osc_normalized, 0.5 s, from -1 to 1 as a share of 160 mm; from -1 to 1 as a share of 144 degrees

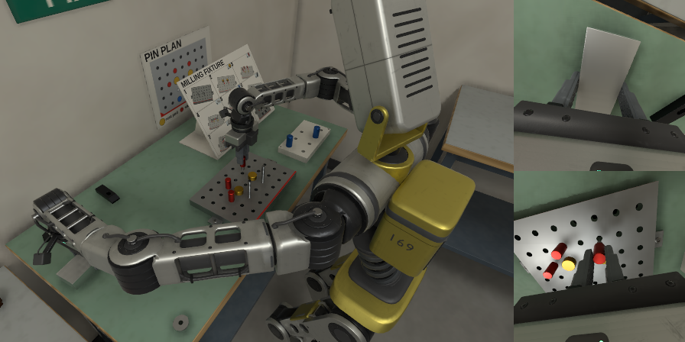R 455 -13 93, 0 0 -100, 17 -99 0, 19. L 522 494 21, 0 0 -100, 96 27 0, 58. Base. Camera -83 535 740, 48 -56 -67, -74 -67 2

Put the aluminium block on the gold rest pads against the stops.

[0.004, 0.002, -0.078, 0.000, 0.000, 0.000, 1.00, 0.000, 0.000, 0.000, 0.000, 0.000, 0.000, 0.14, 0.000, 0.000, 0.000]
